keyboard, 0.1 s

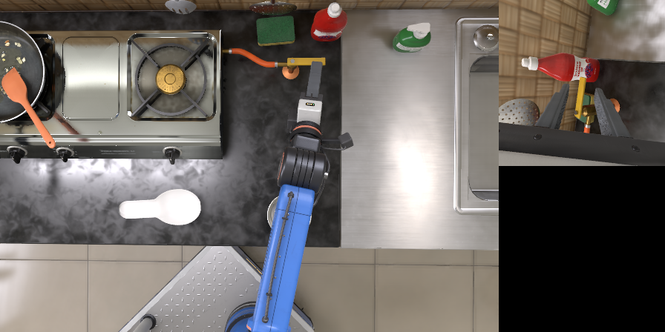R 99 1254 205, 15 59 80, -1 81 -59, 46. Camera 2260, -4 100 0, 100 4 0

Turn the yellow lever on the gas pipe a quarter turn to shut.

> d2 f9 w11
